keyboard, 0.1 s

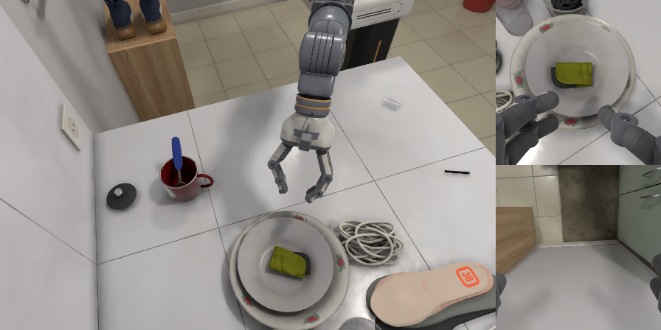R -361 439 959, 0 100 0, 29 0 -96, 126, tips 0 -75 146, 12 74 147, -12 74 147. L 62 533 307, -15 83 -54, -96 1 29, 34, tips 0 26 145, 12 -25 147, -12 -25 147. Camera 696, -5 82 57, 100 6 0

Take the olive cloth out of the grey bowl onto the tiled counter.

L> a3 f6 s6 e1 l1 x10 thumb 0 -1 0
